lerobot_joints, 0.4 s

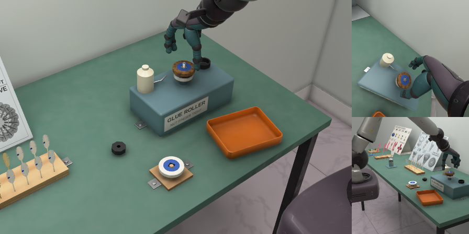R joints -2 30 3 100 7 13 -11, 612 64 156, 0 0 -100, 99 15 0, 77, tips 15 0 124, 24 92 126, 6 93 125, -10 40 66, -21 39 59. Torso joints 630. Camera -166 581 791, 63 -41 -66, -51 -86 4
{"j1.pos": -2.0, "j2.pos": 29.8, "j3.pos": 2.6, "j4.pos": 100.2, "j5.pos": 7.1, "j6.pos": 13.2, "j7.pos": -11.0, "grip.pos": 81, "thumb_x.pos": 14.8, "thumb_y.pos": -0.1, "thumb_z.pos": 124.3, "index_x.pos": 23.6, "index_y.pos": 92.1, "index_z.pos": 125.8, "middle_x.pos": 5.9, "middle_y.pos": 92.5, "middle_z.pos": 125.3, "ring_x.pos": -10.4, "ring_y.pos": 40.0, "ring_z.pos": 65.8, "little_x.pos": -21.1, "little_y.pos": 39.3, "little_z.pos": 59.3, "t1.pos": 630.0}

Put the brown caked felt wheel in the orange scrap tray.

{"j1.pos": -1.2, "j2.pos": 32.7, "j3.pos": 3.5, "j4.pos": 100.7, "j5.pos": 7.2, "j6.pos": 9.7, "j7.pos": -11.6, "grip.pos": 78, "thumb_x.pos": 14.8, "thumb_y.pos": 2.1, "thumb_z.pos": 124.2, "index_x.pos": 23.6, "index_y.pos": 91.6, "index_z.pos": 125.6, "middle_x.pos": 5.9, "middle_y.pos": 91.7, "middle_z.pos": 125.0, "ring_x.pos": -10.4, "ring_y.pos": 40.0, "ring_z.pos": 66.5, "little_x.pos": -21.1, "little_y.pos": 39.3, "little_z.pos": 60.3, "t1.pos": 630.0}
